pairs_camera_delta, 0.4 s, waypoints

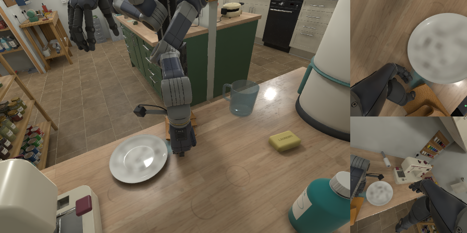R -195 -215 468, 10 75 65, -33 64 -69, 96, tips 15 -12 123, 21 106 124, 4 106 125, -13 107 122, -28 104 102. L 8 84 601, 2 15 99, -14 -98 15, 28, tips 15 -25 124, 24 -68 125, 6 -68 125, -10 -40 66, -21 -39 59. Camera 487, -10 -75 -65

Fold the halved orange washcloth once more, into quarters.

R: position x=+0 y=+0 z=+0 rotation rx=-0.1 ry=+0.0 rz=+0.0 | L: position x=-6 y=-17 z=+29 rotation rx=-0.9 ry=-0.1 rz=+0.2 grip=+1 thumb thumb_x=+0 thumb_y=+0 thumb_z=+0 index index_x=+0 index_y=+0 index_z=+0 middle middle_x=+0 middle_y=+0 middle_z=+0 ring ring_x=+0 ring_y=+0 ring_z=+0 little little_x=+0 little_y=+0 little_z=+0
